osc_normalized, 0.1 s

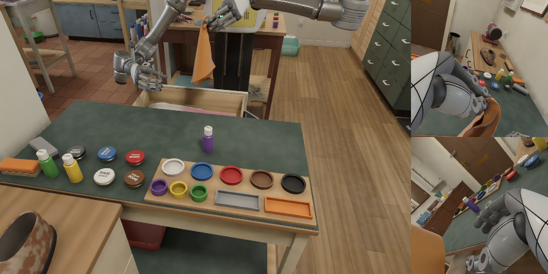R 573 -256 889, 0 99 -17, 100 0 0, 48, tips 13 19 134, 25 83 135, 6 83 135, -11 84 131. L 573 -61 1117, 14 -81 -57, -99 -17 0, 0, tips 19 -51 133, 27 -57 136, 6 -46 132, -11 -51 132. Base. Camera 1506 62 1376, -77 -11 -63, -15 99 0

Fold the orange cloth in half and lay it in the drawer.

[0.000, 0.000, 0.000, 0.000, 0.000, 0.000, 0.09, 0.000, 0.000, 0.000, 0.000, 0.000, 0.000, 0.000, 0.000, 0.000, 0.000, 0.000, 0.000, 0.000, 0.000, 0.000, 0.000, 0.000, 0.000, 1.00, 0.000, 0.000, 0.000, 0.000, 0.000, 0.000, 0.000, 0.000, 0.000, 0.000, 0.000, 0.000, 0.000, 0.000, 0.000]
